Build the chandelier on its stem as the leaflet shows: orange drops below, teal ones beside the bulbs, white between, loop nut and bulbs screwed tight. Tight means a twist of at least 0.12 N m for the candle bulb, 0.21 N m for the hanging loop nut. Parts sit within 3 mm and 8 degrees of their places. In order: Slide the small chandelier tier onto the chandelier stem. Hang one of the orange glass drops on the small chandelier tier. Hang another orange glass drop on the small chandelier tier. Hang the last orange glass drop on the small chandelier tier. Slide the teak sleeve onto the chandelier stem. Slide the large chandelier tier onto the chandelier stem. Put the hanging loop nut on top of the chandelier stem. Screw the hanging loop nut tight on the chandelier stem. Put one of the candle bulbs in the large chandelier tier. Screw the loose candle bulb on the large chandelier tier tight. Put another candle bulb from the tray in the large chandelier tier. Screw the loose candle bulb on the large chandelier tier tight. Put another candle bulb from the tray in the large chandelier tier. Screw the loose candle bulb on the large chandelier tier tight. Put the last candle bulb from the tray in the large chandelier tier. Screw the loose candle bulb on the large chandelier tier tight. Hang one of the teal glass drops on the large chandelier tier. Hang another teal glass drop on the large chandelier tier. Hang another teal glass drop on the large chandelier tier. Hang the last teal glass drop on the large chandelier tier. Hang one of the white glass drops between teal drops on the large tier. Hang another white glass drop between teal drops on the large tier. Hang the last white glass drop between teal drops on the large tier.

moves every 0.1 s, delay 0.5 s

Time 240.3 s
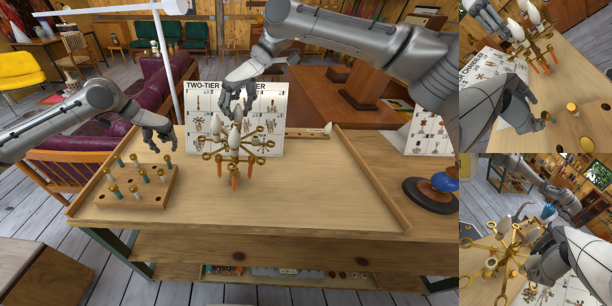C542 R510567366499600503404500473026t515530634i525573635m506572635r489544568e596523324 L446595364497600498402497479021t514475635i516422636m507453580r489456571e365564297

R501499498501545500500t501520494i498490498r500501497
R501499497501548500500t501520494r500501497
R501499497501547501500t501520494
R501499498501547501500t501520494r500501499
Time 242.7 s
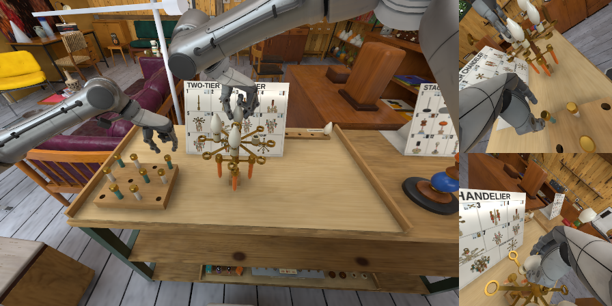C542 R504567375502600497596499529030t515527634i526574635m507573635r489547560e555490316 L446595364497600498402497479021t514475635i516422636m507453580r489456571e366564297

R502499498500448501500r500499506
R501500498500448501500r500499506
R501500499500448501500r500499506e554514495
R502499499500449501500r500499505
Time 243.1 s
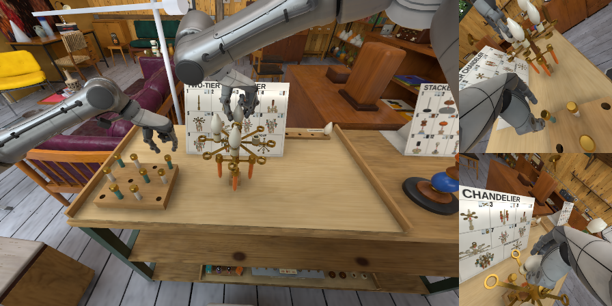C542 R503568374503600497581499559037t514523634i526578635m507577635r489546560e563489316 L446595364498600498402497479021t514475635i516422636m507453580r489456571e366564297

R502499498500449501500
R502499498500448502500e541520494
R502499499500449502500
R501498500500452502500
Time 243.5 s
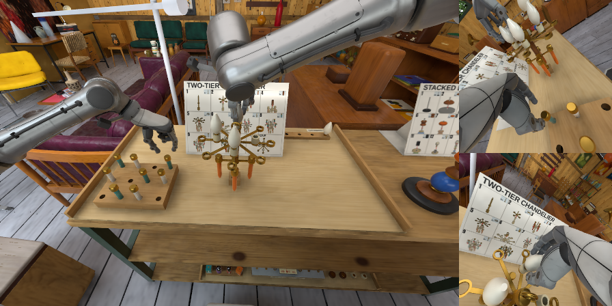C542 R502568370505600499517500598038t514523634i526578635m507578636r489544568e584492314 L446595364498600498402497479021t514475635i516422636m507453580r489456571e365564297

R500499500500454501500e513526508
R500498500499454501500e511548519
R501499500499452501500t500501500i500499500m500498500
R502500500499450501500t501504500i500495500m500495500
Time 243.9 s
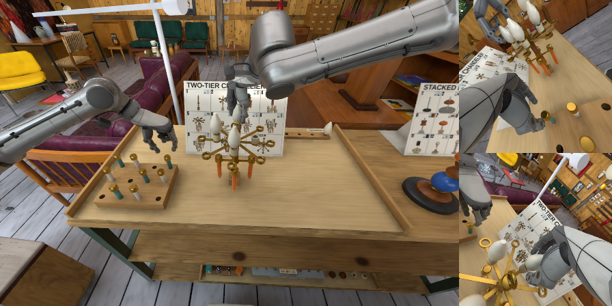C542 R503568366505600502453501588038t514523634i526578635m507578636r489544571e598497312 L446595364498600498402497479021t514475635i516422636m507453580r489456571e365564297

R501498499499450501500t501507500i500492500m500492500
R500498497499465501500t502510500i500490500m500490500
R500499497499485501500t500503500i500499500m500499500
R501499498499497500500t501509497i499497498m500497497r500500499
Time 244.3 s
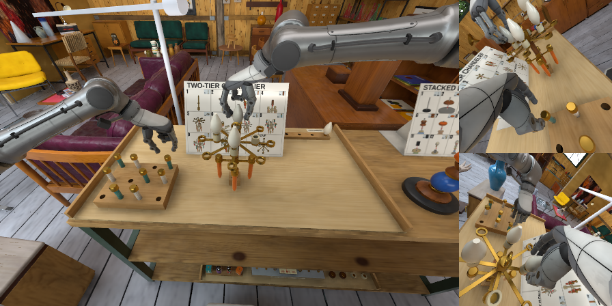C542 R507568365502600504404501529038t514524634i526578635m507577636r489544571e605514317 L446595364497600498402497479021t514475635i516422636m507453580r489456571e365564297

Rt502518495i498493497m499494496r500500497
Rt502521494i498490497m499490496
R501499499500502500500t502521494i499489497r500500497
R501499499500519500500t502527491i498485496m500487495r500500497
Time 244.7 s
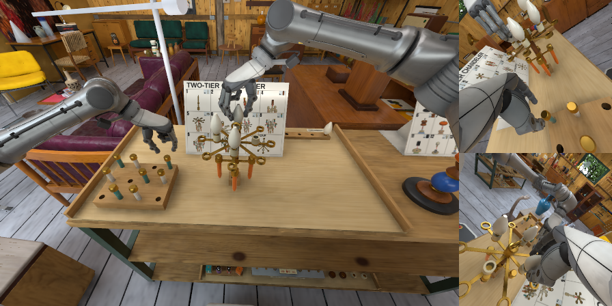C542 R510568366499600505402500479028t515527635i526572636m507571637r489544571e598524323 L446595364498600498402497479021t514475635i516422636m507453580r489456571e366564296

R501499498500541500500t502528490r500500497
R501499497500550500500t503530489i498484495m500486494r500501497e520465477
R501499497501549501500t503530489r500501497e509456477
R501500497501547501500t502529489r500501497
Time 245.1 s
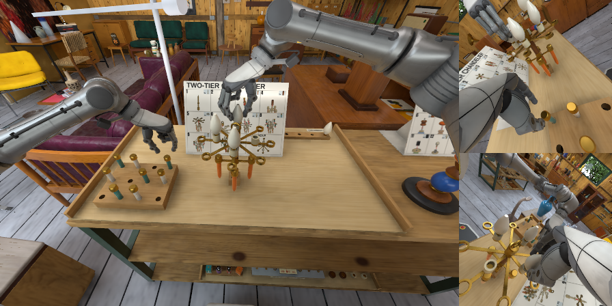C542 R510568366499600504402500480026t515529634i526573635m506571635r489544568e598524323 L446595364497600498402497479021t514475635i516422636m507453580r489456571e365564296

R501500497501546501500t502529489r500501497
R500500498501547500500t502529490m499486495
R500500499501551500500t502529490r500501498e475483504
R500500498501554500500t502529490r500501499
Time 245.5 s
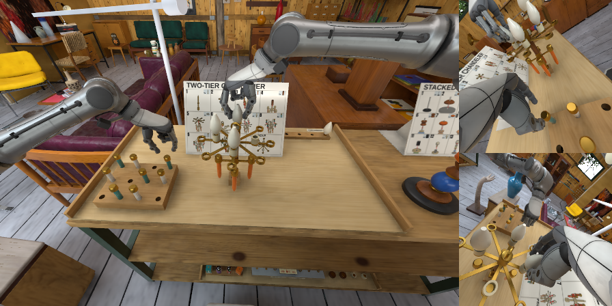C542 R507568365502600503407501536025t515530634i526572635m507571635r489544564e604515317 L446595364497600498402497479021t514475635i516422636m507453580r489456571e365564297

R499499498501556500500t502529489e454481509
R500499499501554499500t502529489i497484495
R500499499501542499500t502529489
R500499498500529499500t502529489
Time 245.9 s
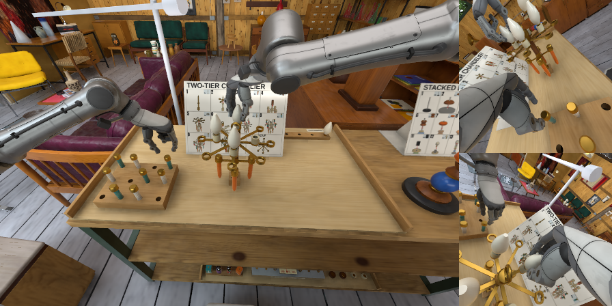C542 R503568367503600501461501592025t515530634i527572635m506571635r489546561e599500313 L446595364497600498402497479021t514475635i516422636m507453580r489456571e365564297

R501499498500523499500t502529489
R501499498500522499500t502529489e473495503
R501499499500522499500t502529489
R500499499500522499500t502529489
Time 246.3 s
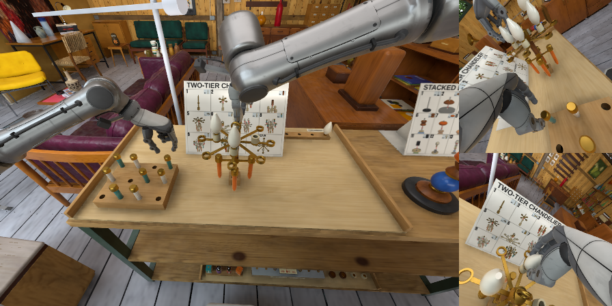C542 R502568370503600499528500596025t515530634i526572635m506570635r489547560e586494315 L446595364497600498402497479021t514475635i516422636m507453580r489456571e366564297

R500499499500521500500t501526491i497485496m500488495e473495499
R501499499500521500500t502529490i497484495m500486495
R501499499501521500500t501529490
R501499499500520499500t501529489
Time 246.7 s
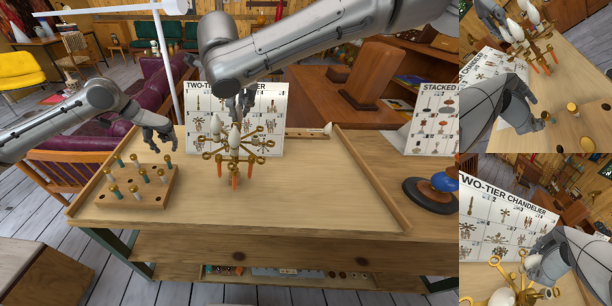C542 R502568372503600498559500581025t515530634i526572635m506570635r489547560e574492316 L446595364497600498402497479021t514475635i516422636m507453580r489456571e365564297

R501499499500513499500t501529489
Rt501529489
Rt501529489
Rt501529489
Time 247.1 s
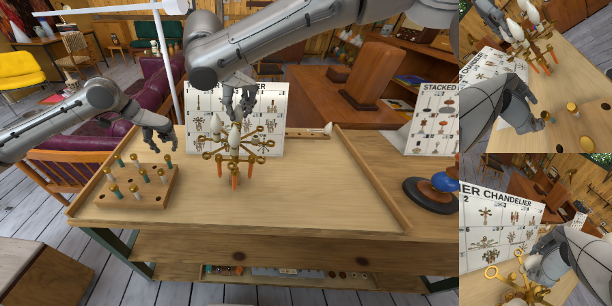C542 R503568374502600497584500555025t515530634i526572635m506570635r489547560e562490316 L446595364497600498402497479021t514475635i516422636m507453580r489456571e366564297

Rt501529489
Rt501529489
Rt501529489
Rt501529489
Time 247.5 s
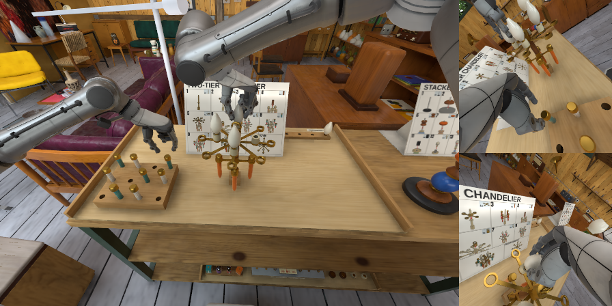C542 R503568374502600497589499545025t515530634i526572635m506570635r489547560e559490317 L446595364497600498402497479021t514475635i516422636m507453580r489456571e366564297

R501499499500502501500t501529489
R501499499500509501500t501529489
R501499499500515500500t501529489
R500499499500512500500t501529489i497484495
R500499499500505500500t501529489
Rt500529489
R502499499t500529489
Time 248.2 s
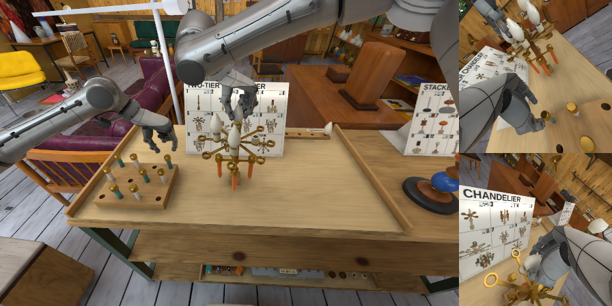C542 R504568374502600497590500543025t515530634i526572635m506570635r489547560e559490317 L446595364497600498402497479021t514475635i516422636m507453580r489456571e366564297

Rt500529489
R501499499t500529489
Rt500529489
Rt500529489
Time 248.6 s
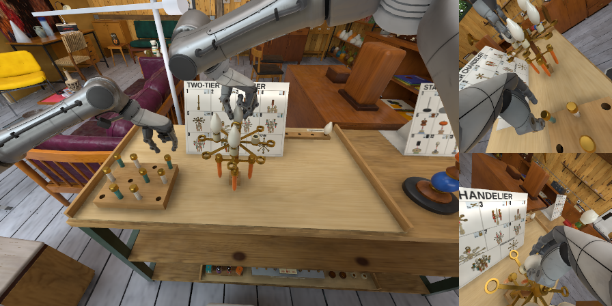C542 R504568375502600497595500531025t515530634i526572635m506570635r489547560e556491317 L446595364497600498402497479021t514475635i516422636m507453580r489456571e366564297

Rt500522493i498488497m500490496
R501499499500498500500t500508498i499496499m500496499
R501499499500495500500t500499500i500501500m500501500
hold
Ri500501500m500501500
Rt500500499m500501500
Rt500498500i500503500m500503500
Rt499494500i499507500m500508500r500499503
